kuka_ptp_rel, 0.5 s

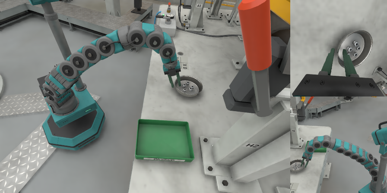R joints -25 14 -13 5 18 31 94, 540 539 32, 25 27 -93, 63 69 36, 27. Torso joints 112. Camera 872 37 579, -50 43 -75, 62 79 4

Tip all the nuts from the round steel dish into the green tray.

PTP_REL {A1 0.05, A2 0.11, A3 0.00, A4 -0.16, A5 -0.02, A6 0.12, A7 -0.17}
GRIP(0.1)
